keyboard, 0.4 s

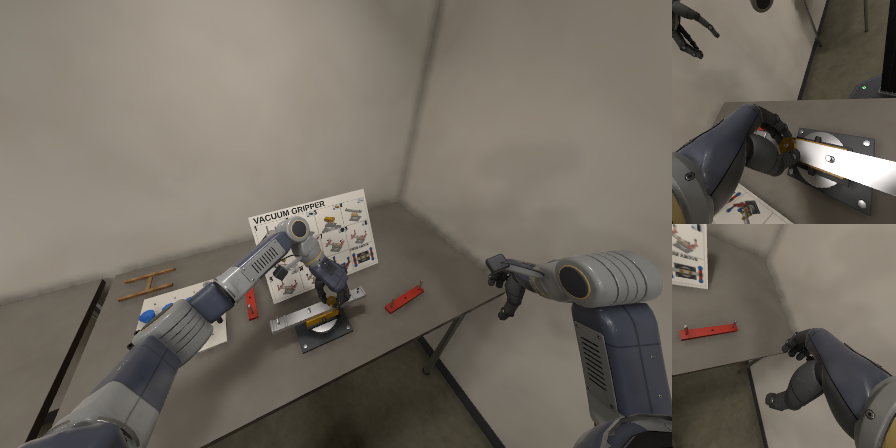R 365 438 296, 0 100 0, 33 0 94, 72, tips 15 3 124, 21 91 125, 4 90 125, -13 91 121, -28 91 109. L -13 567 375, 0 100 0, -91 0 42, 18, tips 24 -30 124, 23 -65 125, 5 -62 124, -10 -43 56, -22 -42 51. Base. Camera 678, 0 61 79, 100 0 0

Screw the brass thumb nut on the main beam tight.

R> x1 L> z2 thumb 17 27 11 index 1 -17 5 middle -1 -10 4
